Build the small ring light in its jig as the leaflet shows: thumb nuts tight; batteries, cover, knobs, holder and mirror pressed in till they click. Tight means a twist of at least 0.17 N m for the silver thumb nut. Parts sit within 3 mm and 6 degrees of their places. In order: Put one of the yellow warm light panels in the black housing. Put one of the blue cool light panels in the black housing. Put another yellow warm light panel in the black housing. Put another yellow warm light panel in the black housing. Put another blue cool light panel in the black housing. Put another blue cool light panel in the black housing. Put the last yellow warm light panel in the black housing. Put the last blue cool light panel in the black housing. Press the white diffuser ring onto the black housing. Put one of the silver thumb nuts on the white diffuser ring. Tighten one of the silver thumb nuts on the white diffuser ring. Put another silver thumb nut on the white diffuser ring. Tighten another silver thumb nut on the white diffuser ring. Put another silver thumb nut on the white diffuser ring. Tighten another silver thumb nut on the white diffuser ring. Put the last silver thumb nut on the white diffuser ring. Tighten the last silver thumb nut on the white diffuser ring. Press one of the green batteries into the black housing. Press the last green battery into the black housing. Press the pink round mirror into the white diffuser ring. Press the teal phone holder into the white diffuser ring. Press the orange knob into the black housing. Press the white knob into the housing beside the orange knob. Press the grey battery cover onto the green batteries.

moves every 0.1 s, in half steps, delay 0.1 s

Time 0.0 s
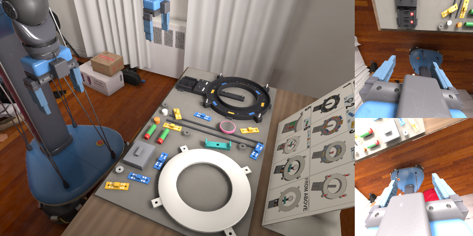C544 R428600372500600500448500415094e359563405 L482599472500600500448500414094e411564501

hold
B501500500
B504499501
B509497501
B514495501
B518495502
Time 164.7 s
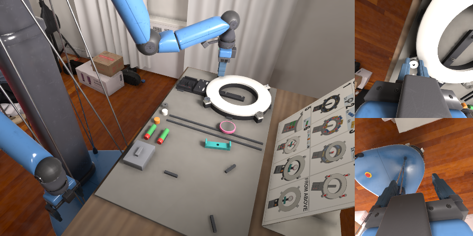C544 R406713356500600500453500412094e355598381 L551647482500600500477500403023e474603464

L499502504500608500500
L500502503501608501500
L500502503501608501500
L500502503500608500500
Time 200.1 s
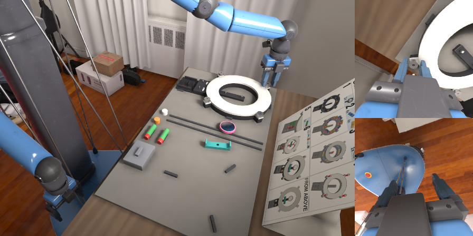C544 R406713356500600500453500412094e355598381 L598647462500600501402500481033e521565460

L501500501500394500500
L501500501500392500500
L500500500500392500500
L500498500499392499500
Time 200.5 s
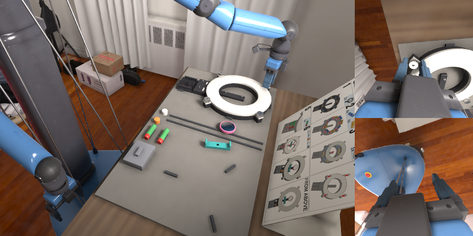C544 R406713356500600500453500412094e355598381 L598647462500600501447500415033e522564460

L500498500499392499500
L499500501500394500500
L500500500500394500500
L500500500500392500500
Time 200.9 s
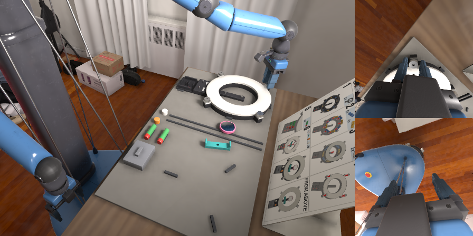C544 R406713356500600500453500412094e355598381 L598647462500600500516500401033e521565460

L500498500500392500500
L500498500500392500500
L499500501500392500500
L499500501500394500500
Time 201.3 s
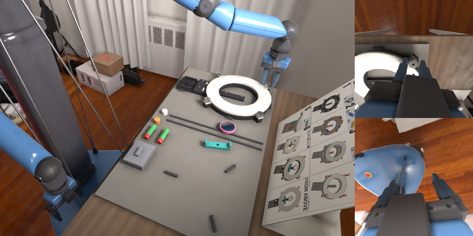C544 R406713356500600500453500412094e355598381 L598647462500600500588500453033e522564460

L500498500499392499500
L500498500499392499500
L499500499500392500500
L499500499500392500500
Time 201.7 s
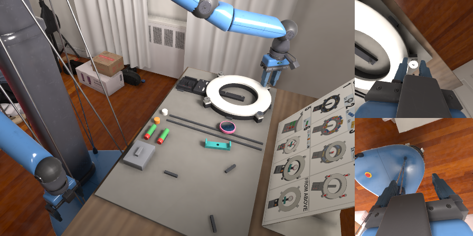C544 R406713356500600500453500412094e355598381 L598647462500600500597500523033e521565460

L500500497500394500467
L500500500500392500500
L500498500500400500500
L500500500500438500500
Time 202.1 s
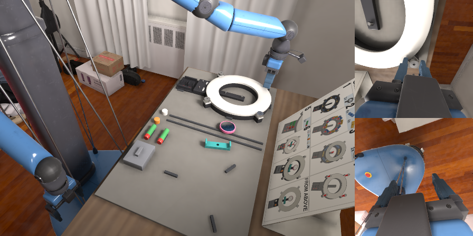C544 R406713356500600500453500412094e355598381 L598647462500600500549500587032e521565460

hold
hold
L500500500500500500500
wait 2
L500500500500546500500
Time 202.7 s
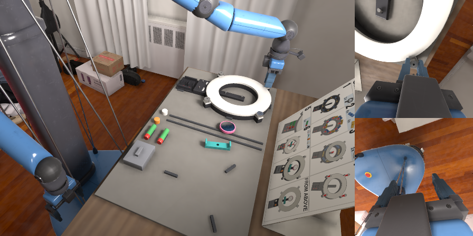C544 R406713356500600500453500412094e355598381 L598647462500600500524500597021e521565460

L500500500500592500500
L500500500500606500500
L500500500500606500500
L500500500500608500500
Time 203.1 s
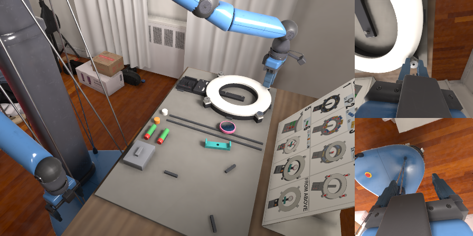C544 R406713356500600500453500412094e355598381 L598647462500600500563500578021e521565460

L499500499500608500500
L500500500500608500500
L500500500500608500500
L500500500500608500500
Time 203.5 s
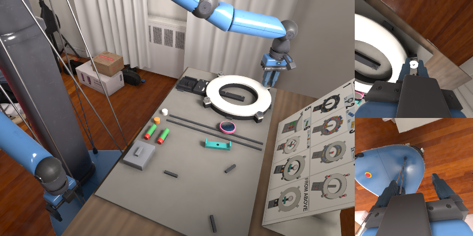C544 R406713356500600500453500412094e355598381 L598647462500600500600500496021e521565460

L500500500500608500500
L500500500500608500500
L500500500500608500500
L500500500500606500500
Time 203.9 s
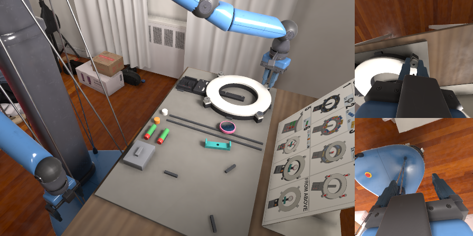C544 R406713356500600500453500412094e355598381 L598647462500600500573500431021e521565460

L500500500500606500500
L500500500500608500500
L500500500500608500500
L500500500500608500500
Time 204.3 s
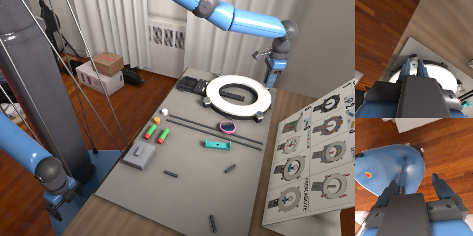C544 R406713356500600500453500412094e355598381 L598647462500600500489500401021e521565460

L500500500500608500500
L499500499500608500500
L499500499500608500500
L500500500500608500500
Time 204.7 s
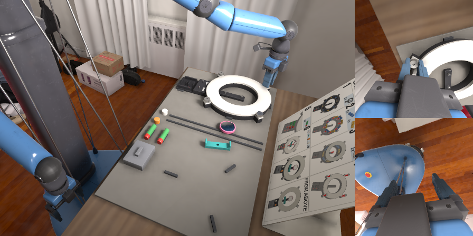C544 R406713356500600500453500412094e355598381 L598647462500600500420500440021e522565460

L500500500500608500500
L500500500500608500500
L500500500500608500500
L500500500500608500500
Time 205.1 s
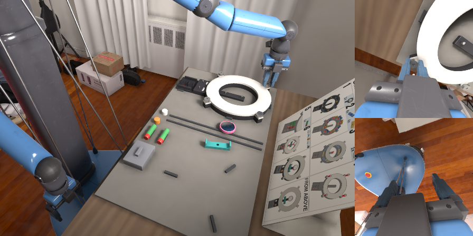C544 R406713356500600500453500412094e355598381 L598647462500600501402500519021e522564460

L500500500500608500500
L499500499500608500500
L499500499500600500515
L499500499500562500507
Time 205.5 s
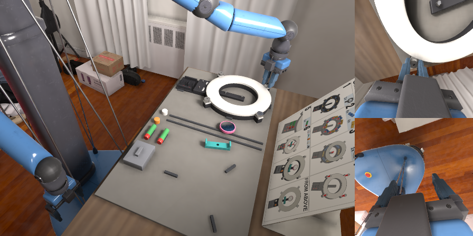C544 R406713356500600500453500412094e355598381 L598647462500600500447500585021e521565460

hold
hold
hold
hold
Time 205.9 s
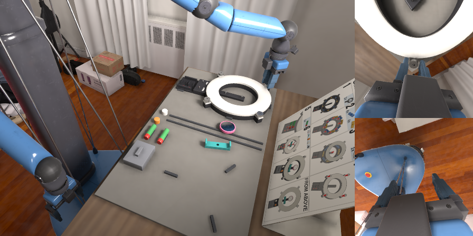C544 R406713356500600500453500412094e355598381 L598647462500600500472500596036e521565460

L501500501500492500505
L501500501500454500500
L501498501500414500500
L500498500500396500500
